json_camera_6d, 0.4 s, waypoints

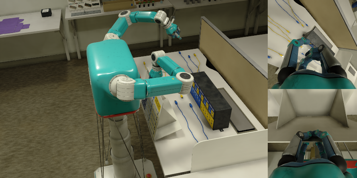R 131 -20 1765, -7 82 56, -59 42 -69, 2, tips 0 -6 123, 6 0 122, 0 10 121, -10 0 122. L 319 -367 1932, 68 51 53, 71 -65 -27, 0, tips 0 -15 98, 18 0 123, 0 15 76, -18 0 123. Base. Camera 2014, -7 -81 -58
{"right": {"position": [0.131, -0.020, 1.765], "rotation": [0.806, 0.380, -0.454, -0.587, 0.420, -0.692], "gripper": 0.002, "thumb": [0.000, -0.006, 0.123], "index": [0.006, 0.000, 0.122], "middle": [0.000, 0.010, 0.121], "ring": [-0.010, 0.000, 0.122]}, "left": {"position": [0.319, -0.367, 1.932], "rotation": [-0.204, -0.558, 0.804, 0.707, -0.652, -0.273], "gripper": 0.000, "thumb": [0.000, -0.015, 0.098], "index": [0.018, 0.000, 0.123], "middle": [0.000, 0.015, 0.076], "ring": [-0.018, 0.000, 0.123]}, "base": [0.000, 0.000, 0.000]}

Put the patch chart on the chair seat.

{"right": {"position": [0.127, -0.069, 1.719], "rotation": [0.790, 0.397, -0.468, -0.609, 0.409, -0.679], "gripper": 0.000, "thumb": [0.000, 0.010, 0.112], "index": [-0.014, 0.000, 0.107], "middle": [0.001, -0.005, 0.112], "ring": [0.007, -0.002, 0.111]}, "left": {"position": [0.319, -0.367, 1.932], "rotation": [-0.204, -0.558, 0.804, 0.708, -0.652, -0.273], "gripper": 0.000, "thumb": [0.000, -0.023, 0.085], "index": [0.019, 0.000, 0.124], "middle": [0.000, 0.017, 0.079], "ring": [-0.018, 0.000, 0.123]}, "base": [0.000, 0.000, 0.000]}
